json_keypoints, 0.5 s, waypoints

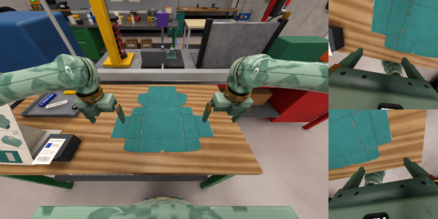R 394 -223 209, 0 0 -100, 0 -100 0, 110. L 390 226 210, -1 -1 -100, 0 -100 1, 110. Base. Head 0 48. Camera 126 0 569, 66 0 -75, 0 -100 0
{"right": {"points": [393.9, -223.5, 329.4, 394.2, -158.0, 209.6, 394.3, -288.0, 209.1]}, "left": {"points": [390.6, 226.7, 329.5, 389.4, 161.0, 209.9, 389.9, 291.0, 209.2]}, "base": [0.0, 0.0, 0.000], "head": [0.001, 0.843]}

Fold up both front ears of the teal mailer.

{"right": {"points": [392.4, -223.2, 259.4, 392.6, -157.7, 139.7, 392.7, -287.7, 139.1]}, "left": {"points": [388.8, 227.9, 259.7, 388.5, 162.2, 140.0, 389.0, 292.2, 139.3]}, "base": [0.1, -0.1, 0.000]}
